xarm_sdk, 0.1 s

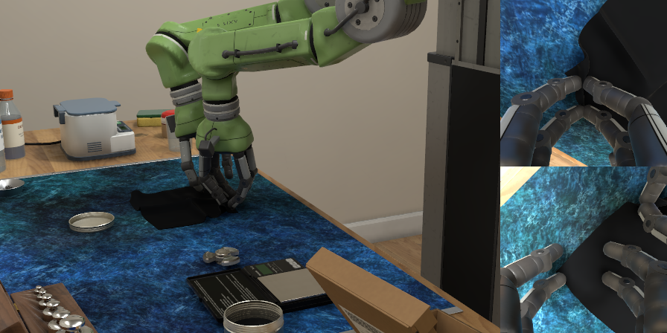R 271 -320 23, -22 18 -96, 64 77 0, 41, tips 18 -28 146, 18 29 147, -18 28 147, -18 -29 147. L 277 -213 22, -11 -11 -99, 74 -68 0, 0, tips 18 5 147, 18 -9 147, -18 -5 148, -18 5 148. Camera 707 982 439, -35 -90 -28, -93 37 -2
right.set_servo_cartesian([270.7, -320.0, 23.0, -179.9, -16.3, 140.0])
right.set_gripper_position(277)
right.move_thumb(18.4, -28.4, 146.5)
right.move_index(18.4, 28.6, 146.7)
right.move_middle(-18.4, 28.5, 146.7)
right.move_ring(-18.4, -28.6, 146.5)
left.set_servo_cartesian([277.1, -213.0, 22.4, -179.8, 8.9, 47.4])
left.set_gripper_position(0)
left.move_thumb(18.2, 5.4, 147.3)
left.move_index(18.4, -9.2, 147.4)
left.move_middle(-18.4, -5.4, 148.1)
left.move_ring(-18.4, 5.4, 148.1)

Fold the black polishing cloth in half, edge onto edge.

right.set_servo_cartesian([269.7, -319.6, 19.3, -179.9, -16.2, 139.9])
right.set_gripper_position(275)
right.move_thumb(18.4, -28.2, 146.5)
right.move_index(18.4, 29.0, 146.8)
right.move_middle(-18.4, 28.2, 146.7)
right.move_ring(-18.4, -28.9, 146.5)
left.set_servo_cartesian([277.0, -212.8, 22.5, -179.8, 8.9, 47.4])
left.move_thumb(18.1, -4.5, 142.6)
left.move_index(18.4, 4.8, 141.0)
left.move_middle(-18.4, 10.1, 140.8)
left.move_ring(-18.4, -9.9, 140.9)
